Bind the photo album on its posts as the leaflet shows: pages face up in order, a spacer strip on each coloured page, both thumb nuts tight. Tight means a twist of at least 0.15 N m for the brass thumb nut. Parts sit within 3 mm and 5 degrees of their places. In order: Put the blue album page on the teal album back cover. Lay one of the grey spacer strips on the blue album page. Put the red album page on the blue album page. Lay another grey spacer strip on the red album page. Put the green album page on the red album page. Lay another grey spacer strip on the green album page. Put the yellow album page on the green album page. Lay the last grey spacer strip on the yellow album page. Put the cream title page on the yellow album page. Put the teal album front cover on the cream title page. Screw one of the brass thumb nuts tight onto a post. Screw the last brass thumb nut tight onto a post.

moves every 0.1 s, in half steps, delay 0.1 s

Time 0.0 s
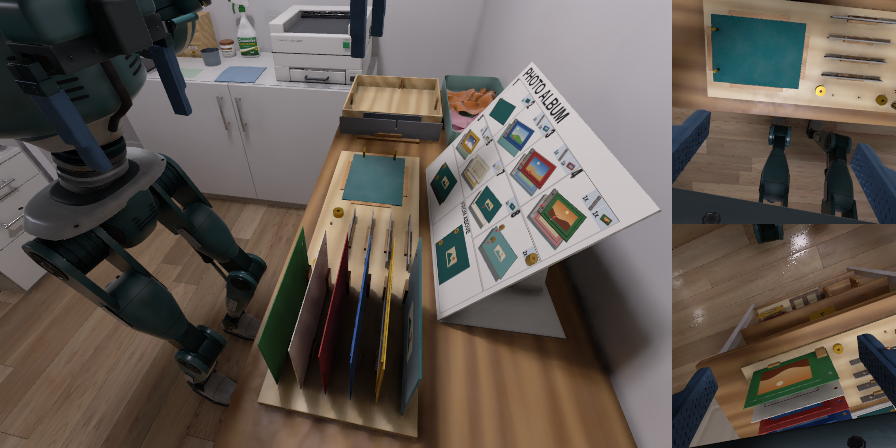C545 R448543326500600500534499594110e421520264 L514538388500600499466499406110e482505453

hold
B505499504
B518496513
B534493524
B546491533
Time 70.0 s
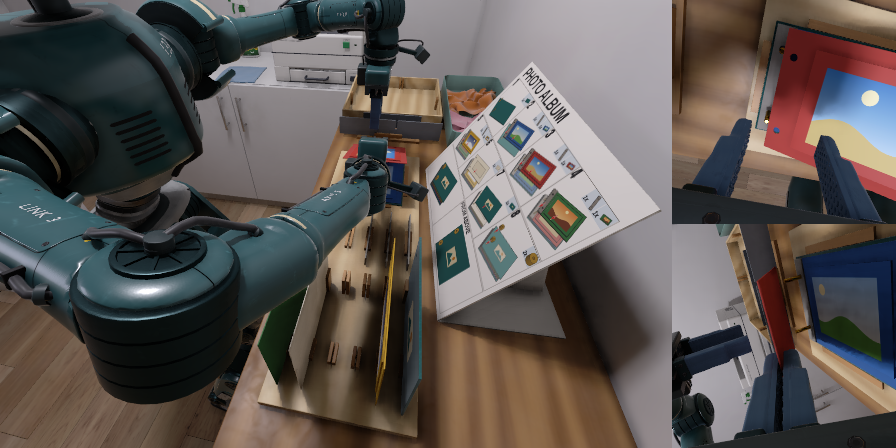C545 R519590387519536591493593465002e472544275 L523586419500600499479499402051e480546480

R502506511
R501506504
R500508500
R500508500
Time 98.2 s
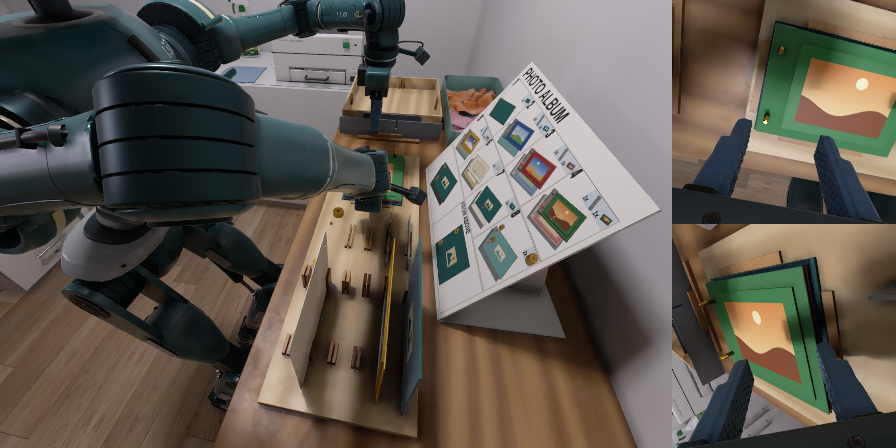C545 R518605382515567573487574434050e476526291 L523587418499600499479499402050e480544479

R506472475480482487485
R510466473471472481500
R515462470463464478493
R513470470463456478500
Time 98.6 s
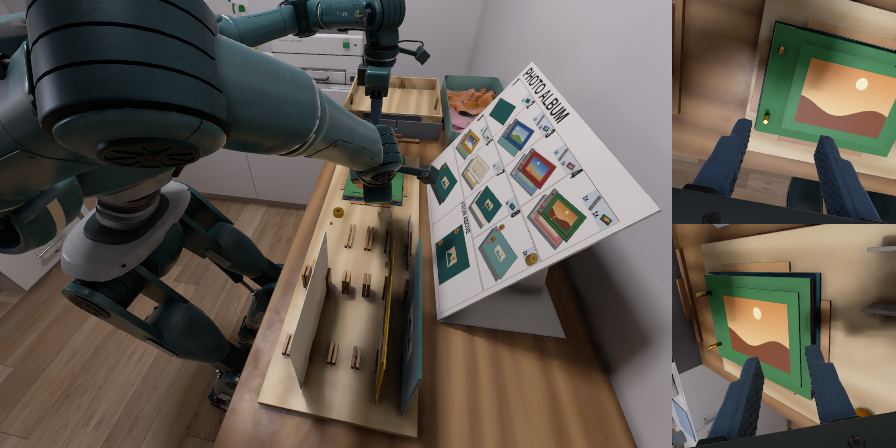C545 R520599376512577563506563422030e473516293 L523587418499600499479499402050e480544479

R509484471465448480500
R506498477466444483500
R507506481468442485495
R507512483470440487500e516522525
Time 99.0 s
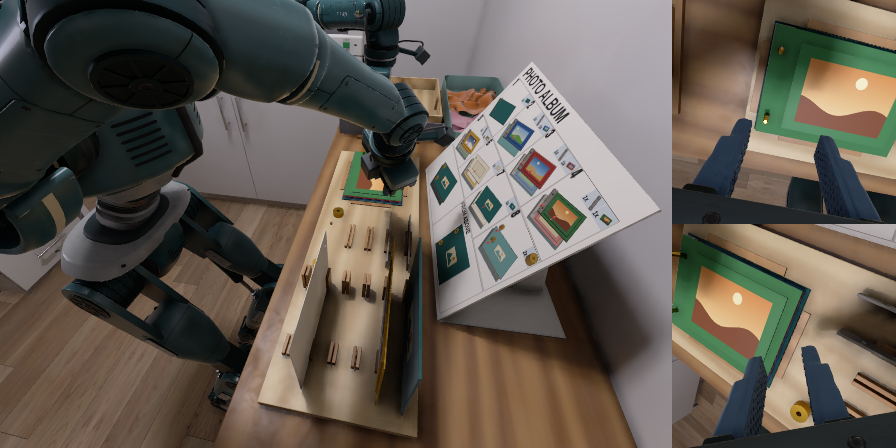C545 R522596370504590544544538419024e471509301 L523587418499600499479499402050e480544479

R509512483471440489500e520534517
R509512483471442489500e517530523
R509512483470442487496e512526524
R509508483470442487500e510522526
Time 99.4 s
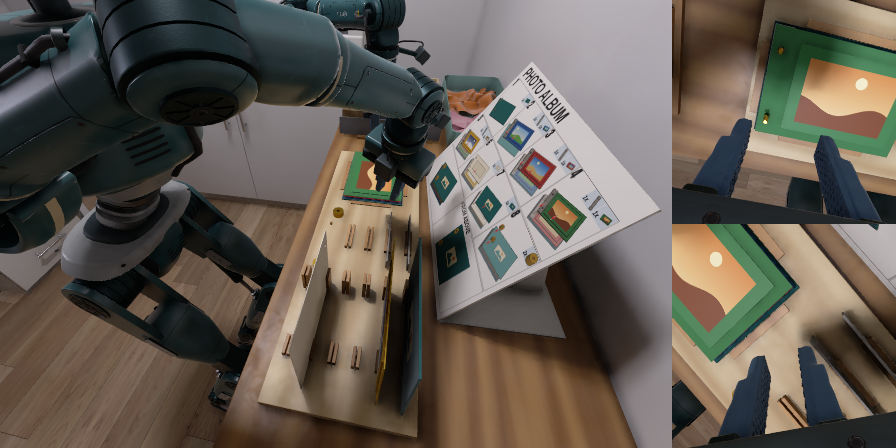C545 R524598366496597524578518440020e475515306 L523587418499600499479499402050e480544479

R511508481472444487500e509522520
R510510485477452490500
R508516489483462493500
R503526494488478496500e506520511
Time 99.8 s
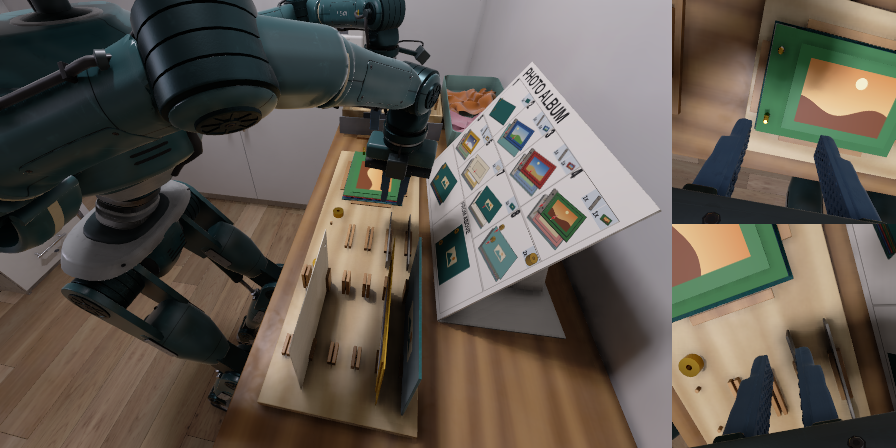C545 R526600363499600504596502473020e476519310 L523587418500600499479499402050e480544479

R502532498494490497503e508528499
R500524500e507522495
R500508500500500500496
R500500500 L500500500
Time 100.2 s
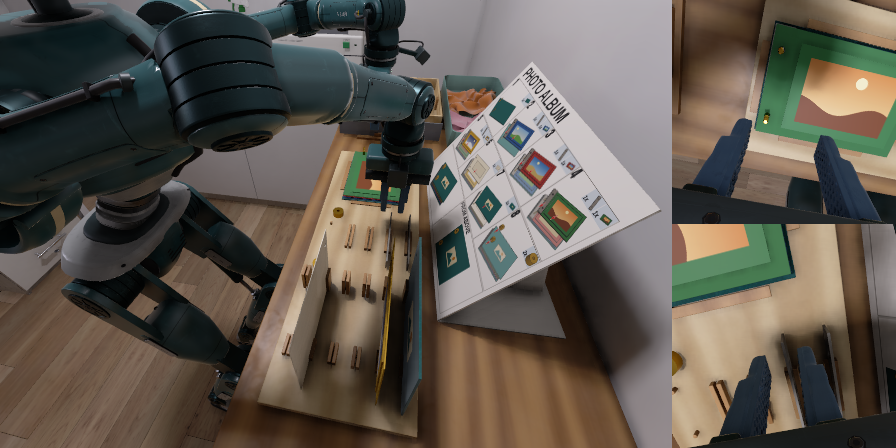C545 R527605362500600500598500480022e478524311 L523587418499600499479499402050e480544479

hold
hold
hold
R500516498
R502530498
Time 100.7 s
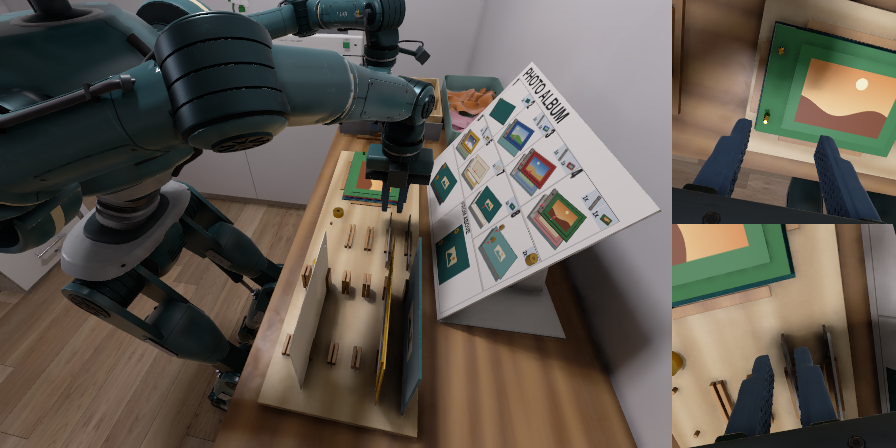C545 R527605362500600500598500480018e478524311 L523587418500600499479499402050e480544479

R502538498
R502536500
R500524500e504518499
R502508500500500498482e503510496
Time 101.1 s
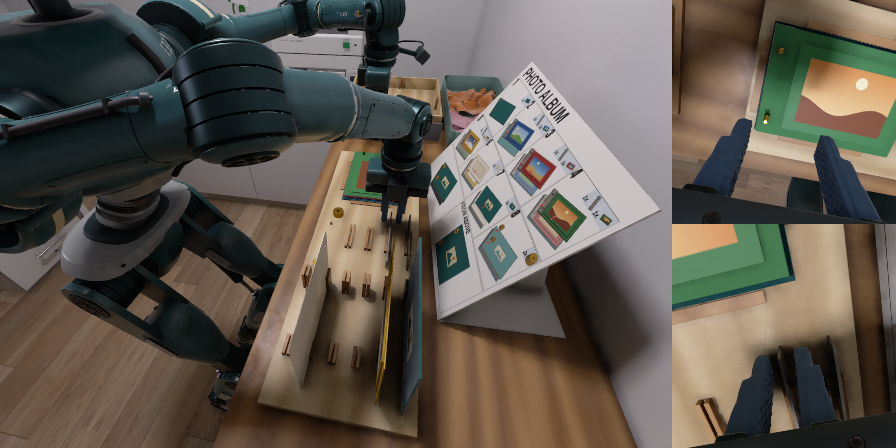C545 R527613362500600500598500480018e479528312 L523587418499600499479499402050e480544479

R502500500
R500500502500500500500
hold
R502496500
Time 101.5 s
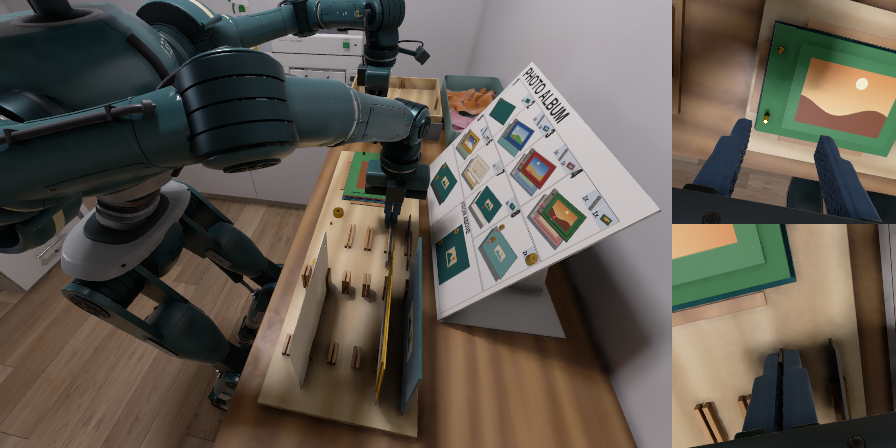C545 R527613362500600500598499480002e479530311 L523587418500600499479499402050e480544479

R502484500
R502470500500502500500
R498462500506512503500 L499500496498500500500
R492462501511522508500 L497498491496500499503
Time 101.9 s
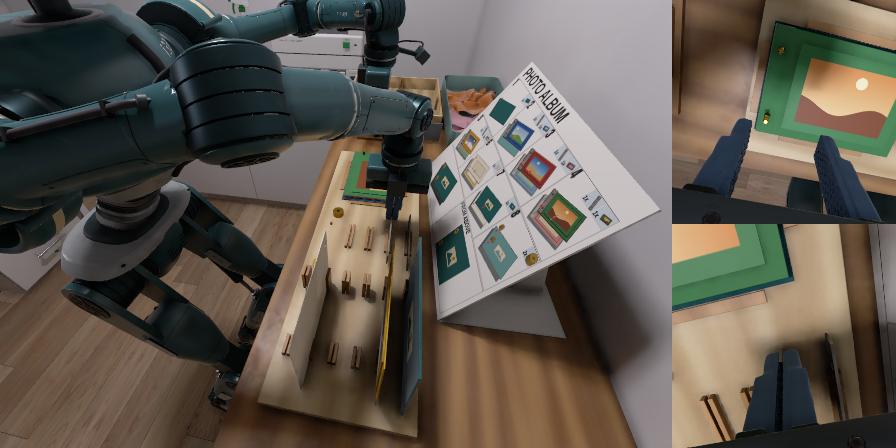C545 R527609362500600500598500478002e479528311 L523587418500600499479499402050e480544479

R487470504518534513500 L493496483489500502500
R487476508522546516500 L488494472485500504493
R489476508526554516500 L486494461481500505500
R489474508527556519500 L482492449475500504493
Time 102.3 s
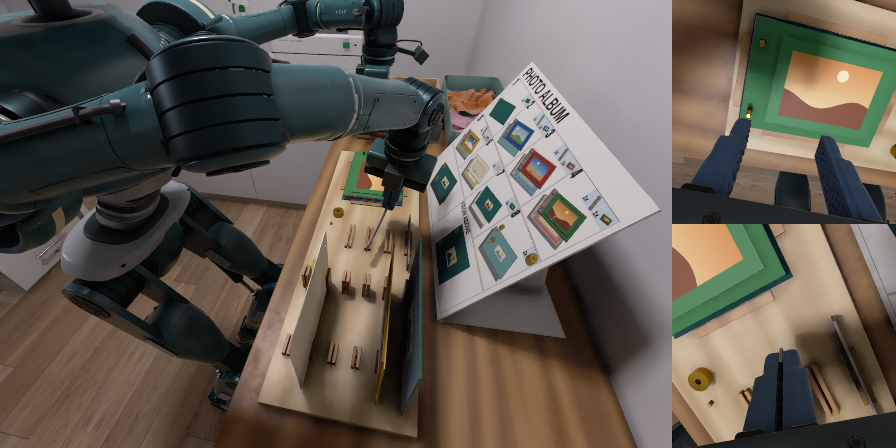C545 R524603363493599515587513453002e478526305 L521586414498600491479490403047e480544480

R488472510527556519500 L478492436469500505500
R488472512527556519500 L475490429465500507497
R490472511527556519500 L474488423462500508500
R491470509529556519500e482488447 L474486419460500508500
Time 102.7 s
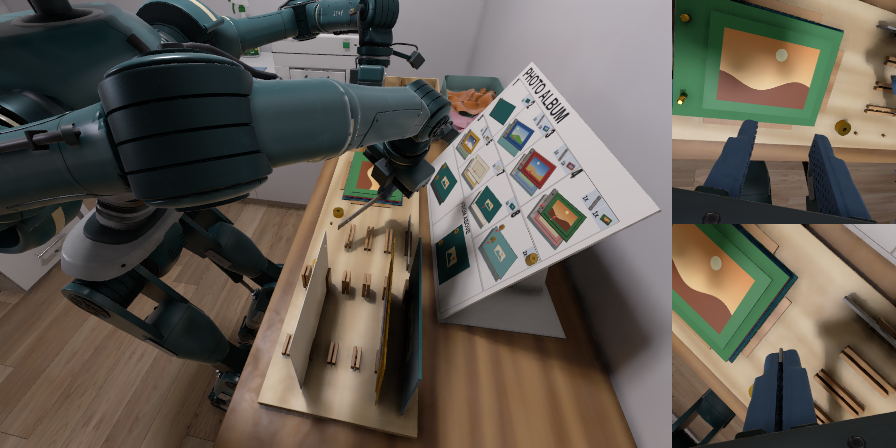C545 R522597366492592538558535427002e476525295 L517584400494595468480468408042e480546480

R491470507529556519500e480484448 L474488421460500508500
R491472505527556519500 L473486427462500508496
R493474503527554519500 L475488437467500507500
R495472503526552516500 L484490447471500506500
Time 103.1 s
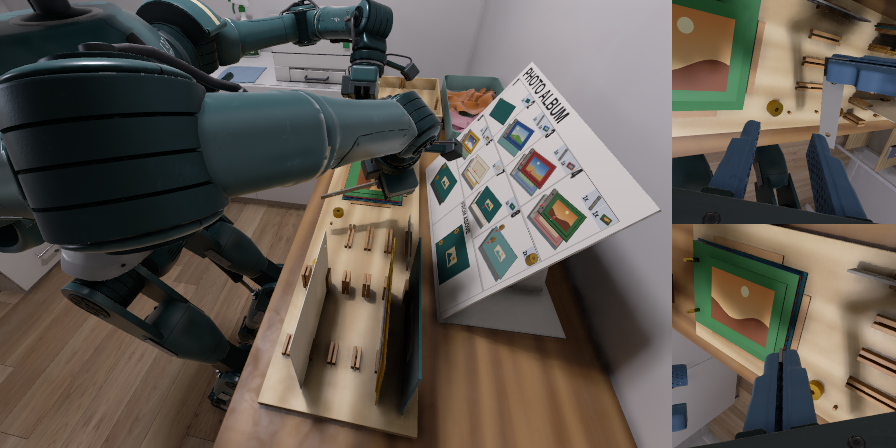C545 R520591367500581558520557420002e472522284 L511581384488582444483443420038e480549479

R496476501522546514500 L488494458477500504500
R496482501519536511500 L489494466481500503500
R498488502513524508500 L492494476488500502500
R498492502507514505500 L496496485492500501503
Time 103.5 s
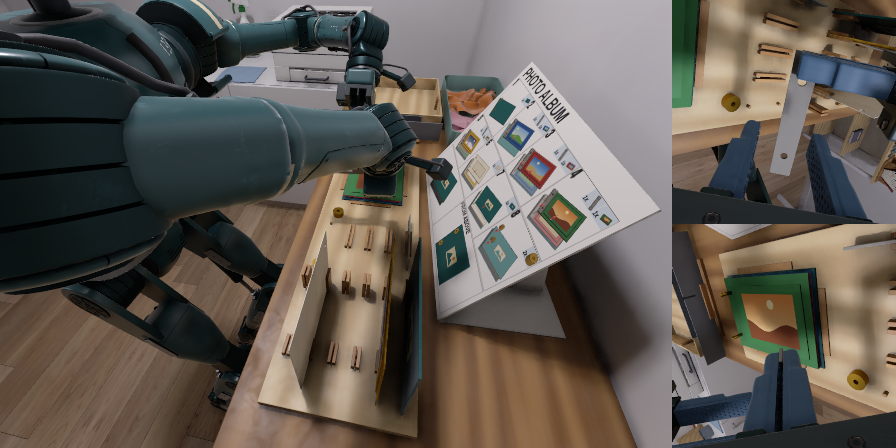C545 R519587368512572568490569429002e468519277 L508579376486572432485430430038e481553479

hold
L500500500500500500496
R500500498500500500500
L500500500
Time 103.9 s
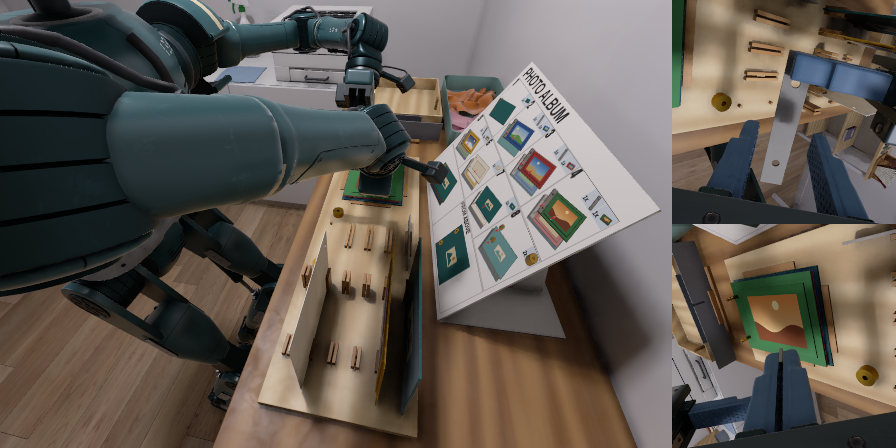C545 R519586368514571569486571431002e467518276 L508579375486570430485429431037e481553478

hold
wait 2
L497506493
L492512485
L489518478
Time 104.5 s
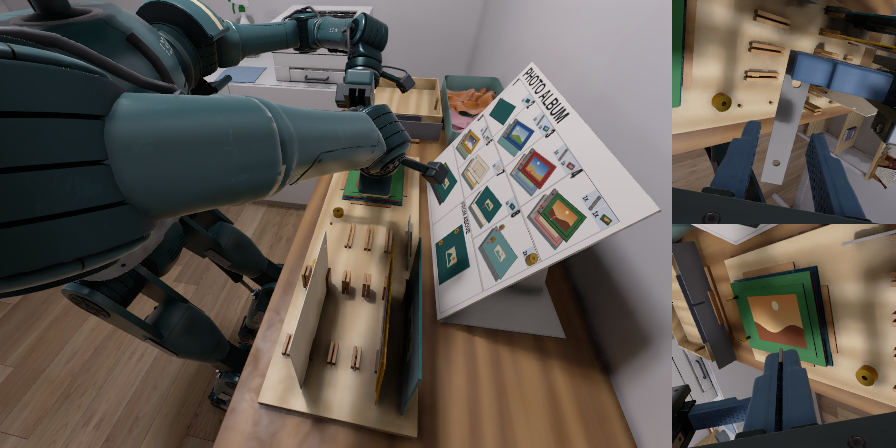C545 R519586368514571569486571431002e467518275 L508579374486570430485429431037e481553478

L490520476
L493518481e510500489
L496514485500500502473
L499506492
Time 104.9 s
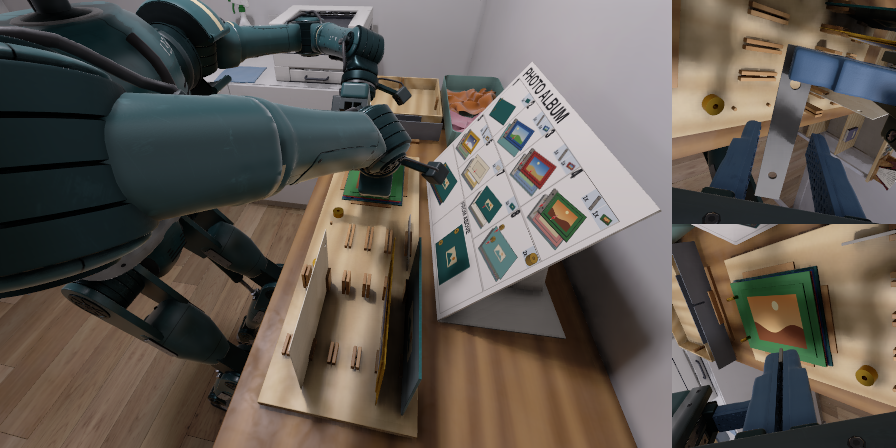C545 R519586368514571569486571431002e467518276 L506583369486570430485429431037e483554476

hold
hold
hold
R500502502
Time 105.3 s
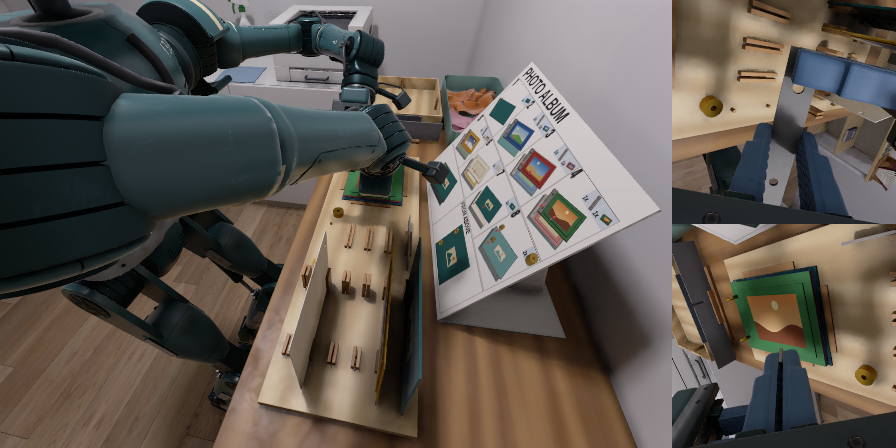C545 R518586368514571569486571430002e467518275 L506584369485570430485429431021e484555475

R500502502500500500514
hold
hold
hold
R500498498
